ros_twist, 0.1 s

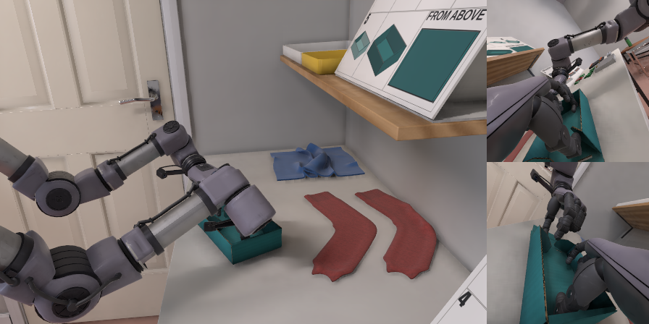R 613 -54 18, 17 31 -94, 44 83 35, 38, tips 16 11 114, 24 84 119, 5 44 74, -11 40 66, -27 38 59. L 569 16 53, 4 -53 -85, -7 85 -53, 40, tips 14 -9 119, 24 -85 119, 5 -44 74, -11 -40 66, -27 -37 59. Base. Camera 264 -751 490, 42 84 -35, 88 -47 -6

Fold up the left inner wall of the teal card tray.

right_twist: {linear: {x: 0.000, y: 0.000, z: 0.000}, angular: {x: 0.00, y: 0.00, z: 0.00}}
right_gripper: {position: 0.051}
right_thumb: {thumb_x: 0.000, thumb_y: 0.000, thumb_z: 0.000}
right_index: {index_x: 0.000, index_y: 0.000, index_z: 0.000}
right_middle: {middle_x: 0.000, middle_y: 0.000, middle_z: 0.000}
right_ring: {ring_x: 0.000, ring_y: 0.000, ring_z: 0.000}
right_little: {little_x: 0.000, little_y: 0.000, little_z: 0.000}
left_twist: {linear: {x: 0.068, y: 0.190, z: 0.015}, angular: {x: 0.01, y: -0.01, z: 0.28}}
left_gripper: {position: 0.041}
left_thumb: {thumb_x: 0.000, thumb_y: 0.000, thumb_z: 0.000}
left_index: {index_x: 0.000, index_y: 0.000, index_z: 0.000}
left_middle: {middle_x: 0.000, middle_y: 0.000, middle_z: 0.000}
left_ring: {ring_x: 0.000, ring_y: 0.000, ring_z: 0.000}
left_little: {little_x: 0.000, little_y: 0.000, little_z: 0.000}
cmd_vel: {linear: {x: 0.000, y: 0.000}, angular: {z: 0.00}}
